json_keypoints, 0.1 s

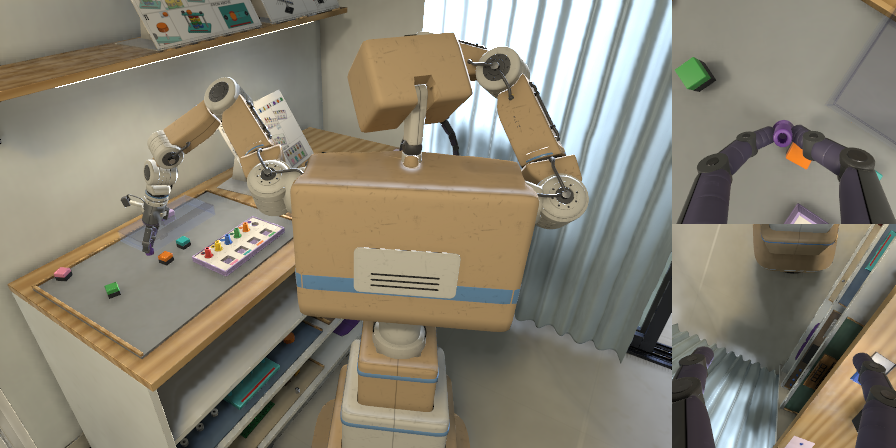R 407 -51 1080, 0 0 -100, 0 100 0, 126, tips 0 -74 146, 0 74 147. L 180 706 860, -8 32 -94, 98 19 -2, 11, tips 0 13 146, 0 -14 146. Base. Camera -800 24 1600, 83 13 -54, 14 -99 -2
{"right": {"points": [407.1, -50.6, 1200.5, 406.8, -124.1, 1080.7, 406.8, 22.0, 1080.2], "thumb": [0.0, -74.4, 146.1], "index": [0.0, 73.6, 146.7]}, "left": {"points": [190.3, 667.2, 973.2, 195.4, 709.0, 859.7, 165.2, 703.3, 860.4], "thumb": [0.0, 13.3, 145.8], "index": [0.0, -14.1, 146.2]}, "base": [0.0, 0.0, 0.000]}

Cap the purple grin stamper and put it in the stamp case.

{"right": {"points": [407.1, -50.6, 1200.4, 406.9, -123.9, 1080.6, 406.8, 22.2, 1080.3]}, "left": {"points": [227.1, 630.3, 974.7, 226.9, 670.2, 861.1, 207.3, 666.5, 861.6], "thumb": [0.0, -2.2, 138.7], "index": [0.0, 9.4, 135.1]}, "base": [-0.2, 0.1, 0.000]}
